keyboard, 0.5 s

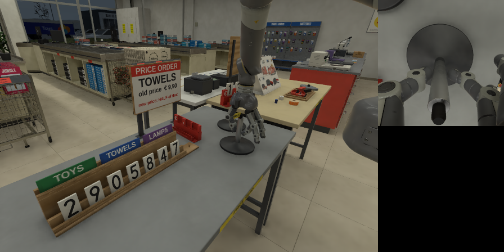R 237 383 778, 1 100 0, 76 0 -66, 24, tips 0 -26 176, 30 95 176, 0 21 177, -30 95 176. Base. Camera 1289, 1 43 90, 100 -2 0

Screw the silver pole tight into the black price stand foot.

> d1 w2 q57 z9 thumb 0 -2 -1 index 0 27 -17 middle 0 3 1 ring 0 27 -17
